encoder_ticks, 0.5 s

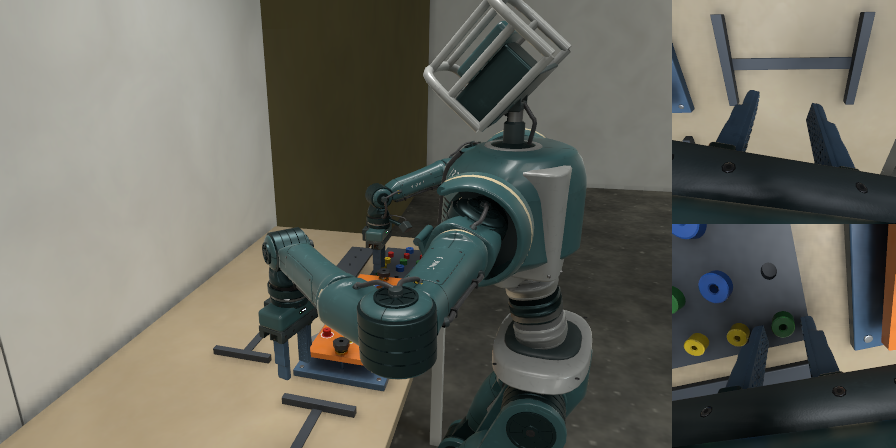R joints 71 63 -90 105 -102 75 -143, 422 -308 48, 0 1 -100, -11 99 1, 33. L joints 113 93 -114 131 -92 89 -148, 304 366 167, 0 -1 -100, 12 99 0, 47. Torso joints 430. Base. Camera -129 1049 699, 42 -84 -34, -90 -44 -4
2856,2767,1022,3244,883,2906,424,33,3330,3101,746,3540,1003,3060,367,47,430,0,0,2048

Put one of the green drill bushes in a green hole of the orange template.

2839,2758,1016,3230,870,2886,424,33,3330,3101,746,3540,1003,3060,367,47,430,0,0,2048
